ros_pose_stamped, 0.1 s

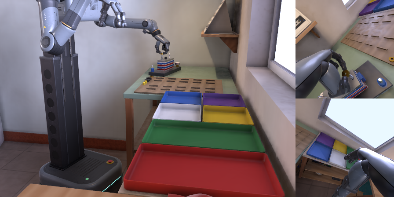R 454 -247 1162, 0 0 -100, 100 0 0, 96, tips 17 -13 122, 29 106 123, 6 107 125, -18 107 121. L 343 496 937, 0 0 -100, -100 4 0, 7, tips 17 -29 108, 25 -60 109, 6 -44 65, -13 -42 59. Base. Camera 1195 -1297 1198, -46 85 -28, 88 48 0
right_pose: {position: {x: 0.4536, y: -0.2467, z: 1.1616}, orientation: {x: -0.707, y: -0.707, z: 0.000, w: 0.000}}
right_gripper: {position: 0.0960}
right_thumb: {thumb_x: 0.0168, thumb_y: -0.0126, thumb_z: 0.1220}
right_index: {index_x: 0.0291, index_y: 0.1060, index_z: 0.1235}
right_middle: {middle_x: 0.0056, middle_y: 0.1069, middle_z: 0.1246}
right_ring: {ring_x: -0.0180, ring_y: 0.1068, ring_z: 0.1211}
left_pose: {position: {x: 0.3425, y: 0.4965, z: 0.9373}, orientation: {x: 0.693, y: -0.721, z: -0.002, w: 0.001}}
left_gripper: {position: 0.0069}
left_thumb: {thumb_x: 0.0168, thumb_y: -0.0288, thumb_z: 0.1076}
left_index: {index_x: 0.0252, index_y: -0.0604, index_z: 0.1091}
left_middle: {middle_x: 0.0056, middle_y: -0.0440, middle_z: 0.0655}
left_ring: {ring_x: -0.0134, ring_y: -0.0415, ring_z: 0.0586}
base: {forward: 0.0000, left: 0.0000, turn_left: 0.000}

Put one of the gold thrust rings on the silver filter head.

left_pose: {position: {x: 0.3426, y: 0.4966, z: 0.9331}, orientation: {x: 0.693, y: -0.721, z: -0.002, w: 0.001}}
left_gripper: {position: 0.0000}
left_thumb: {thumb_x: 0.0176, thumb_y: -0.0324, thumb_z: 0.1064}
left_index: {index_x: 0.0252, index_y: -0.0571, index_z: 0.1079}
left_middle: {middle_x: 0.0056, middle_y: -0.0440, middle_z: 0.0654}
left_ring: {ring_x: -0.0133, ring_y: -0.0415, ring_z: 0.0585}
base: {forward: 0.0000, left: 0.0001, turn_left: 0.000}
